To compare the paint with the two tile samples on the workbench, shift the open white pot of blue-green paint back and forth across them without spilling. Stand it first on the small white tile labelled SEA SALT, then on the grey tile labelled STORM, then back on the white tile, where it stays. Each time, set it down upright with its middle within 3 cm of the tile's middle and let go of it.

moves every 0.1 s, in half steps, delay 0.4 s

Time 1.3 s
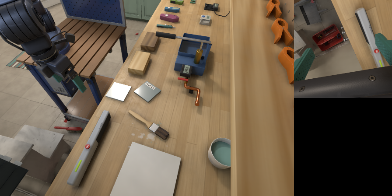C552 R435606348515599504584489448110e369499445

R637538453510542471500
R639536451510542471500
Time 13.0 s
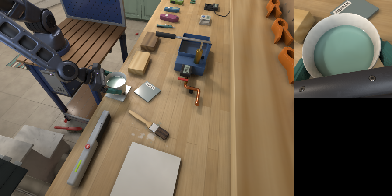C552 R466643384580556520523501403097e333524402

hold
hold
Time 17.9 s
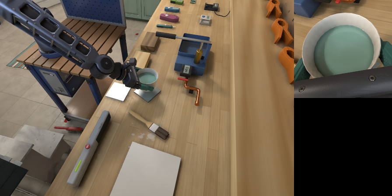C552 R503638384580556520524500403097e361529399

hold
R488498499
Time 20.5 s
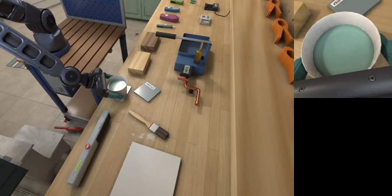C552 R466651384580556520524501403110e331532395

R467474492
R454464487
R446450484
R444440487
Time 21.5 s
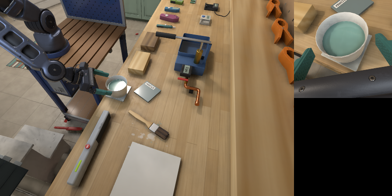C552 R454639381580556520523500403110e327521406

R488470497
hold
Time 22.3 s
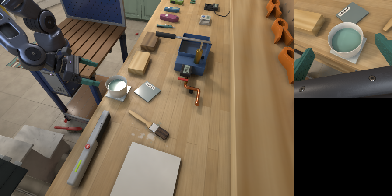C552 R447623379580556520524501403110e325507425

hold
hold
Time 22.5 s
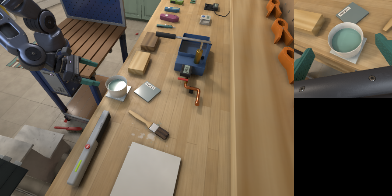C552 R447622379580556520524501403110e325507425

hold
hold
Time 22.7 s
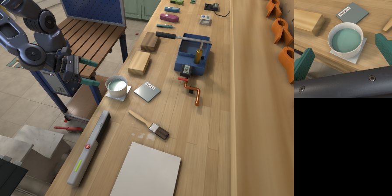C552 R447622379580556520524501403110e325507425

hold
hold
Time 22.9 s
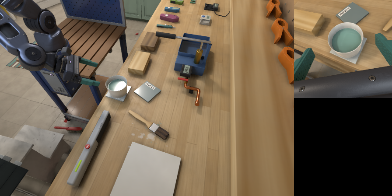C552 R447622379580556520524501403110e325507425

done
